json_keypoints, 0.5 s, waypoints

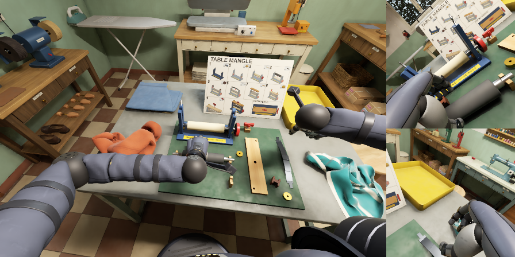R 428 -481 162, 31 -7 -95, 5 -100 9, 23, tips 15 20 124, 15 74 125, 7 44 74, -10 40 66, -21 39 60. L 448 -109 76, 25 -8 -97, -92 30 -26, 56, tips 15 -11 124, 21 -83 126, 4 -83 126, -12 -83 122, -28 -85 109. Base. Camera 127 -14 614, 64 -12 -76, -18 -98 0
{"right": {"points": [390.3, -472.4, 275.4, 426.7, -459.0, 159.8, 428.7, -502.0, 163.5], "thumb": [15.3, 20.5, 124.1], "index": [15.1, 73.7, 125.3], "middle": [6.6, 43.8, 74.1], "ring": [-9.6, 40.4, 66.2], "little": [-20.9, 38.7, 59.8]}, "left": {"points": [417.9, -99.6, 191.9, 412.5, -97.2, 66.1, 482.6, -120.2, 85.8], "thumb": [15.1, -11.4, 124.5], "index": [20.9, -82.6, 125.8], "middle": [3.7, -83.0, 125.7], "ring": [-12.2, -82.9, 121.6], "little": [-27.7, -84.6, 109.0]}, "base": [0.0, 0.0, 0.000]}

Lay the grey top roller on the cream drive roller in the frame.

{"right": {"points": [390.4, -472.6, 275.3, 426.8, -458.9, 159.7, 428.8, -502.3, 163.5], "thumb": [15.4, 20.3, 124.1], "index": [14.3, 74.3, 125.9], "ring": [-9.7, 40.7, 66.0], "little": [-20.7, 38.7, 59.8]}, "left": {"points": [425.2, -101.9, 155.3, 420.0, -99.7, 29.6, 490.1, -121.3, 49.2], "thumb": [15.3, -11.1, 124.5], "index": [20.9, -82.8, 125.8], "middle": [3.7, -82.8, 125.7], "ring": [-12.2, -83.2, 121.6]}, "base": [0.1, 0.0, 0.000]}
